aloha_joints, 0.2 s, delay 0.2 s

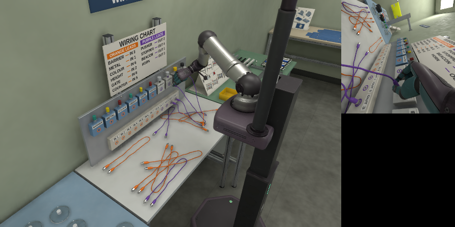R joints 24 71 -26 69 -93 -90 3, 609 -189 241, 58 26 -77, -1 95 30, 2, tips 15 35 124, 16 57 126, 7 45 63, -10 43 56, -22 41 51. Torso joints 931. Base. Camera -253 1022 1055, 49 -66 -58, -80 -59 0
[0.419, 1.235, -0.449, 1.203, -1.620, -1.579, 0.050, 0.02, 0.015, 0.035, 0.124, 0.016, 0.057, 0.126, 0.007, 0.045, 0.063, -0.010, 0.043, 0.056, -0.022, 0.041, 0.051, 0.931, 0.000, 0.000, 0.000]

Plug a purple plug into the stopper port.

[0.415, 1.271, -0.449, 1.105, -1.640, -1.592, 0.121, 0.00, 0.021, 0.066, 0.110, 0.022, 0.028, 0.111, 0.007, 0.045, 0.063, -0.010, 0.043, 0.056, -0.021, 0.041, 0.052, 0.931, 0.000, 0.000, 0.000]
